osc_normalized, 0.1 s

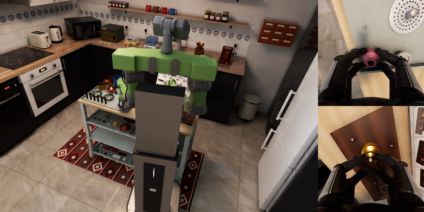R 468 -5 62, 0 0 -100, 85 -53 0, 17, tips 18 -17 145, 18 16 145, -18 5 140, -18 -5 141. L 439 407 29, 0 0 -100, 94 -35 0, 16, tips 19 16 146, 18 -17 146, -18 -17 146, -18 17 146. Base. Camera -989 -100 1109, 81 10 -58, 17 -98 6

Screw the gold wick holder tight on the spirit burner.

[-0.007, 0.001, -0.007, 0.000, 0.000, 0.000, 0.97, 0.000, 0.000, 0.000, 0.000, 0.000, 0.000, 0.000, 0.000, 0.000, 0.000, 0.000, 0.000, 0.000, 0.000, 0.000, 0.000, 0.000, 0.000, 0.97, 0.000, 0.000, 0.000, 0.000, 0.000, 0.000, 0.000, 0.000, -0.006, 0.000, 0.000, 0.000, 0.000, 0.000, 0.000]
